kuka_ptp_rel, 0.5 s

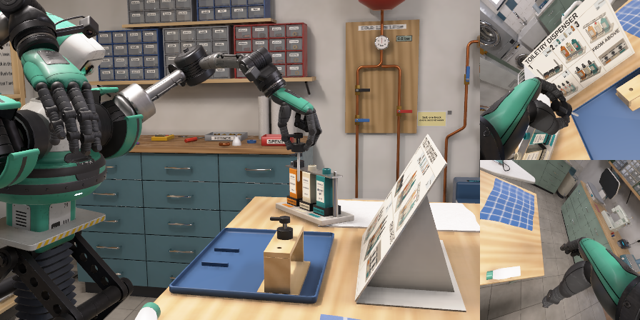R joints 118 83 -71 110 -103 103 -135, 427 -421 336, 0 0 -100, 91 -43 0, 96, tips 15 -12 123, 21 106 124, 4 106 125, -13 107 122, -28 104 102. L joints 142 44 -124 96 91 -64 55, 582 203 251, 0 0 -100, -99 -10 0, 25, tips 16 -27 124, 24 -68 125, 7 -66 124, -10 -43 56, -22 -42 51. Torso joints 255. Camera 964 -1091 435, -38 91 -16, 93 38 -2

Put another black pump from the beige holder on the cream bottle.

L: PTP_REL {A1 0.41, A2 14.79, A3 1.46, A4 1.67, A5 -8.10, A6 -8.00, A7 -0.20}
L: GRIP(10.3)
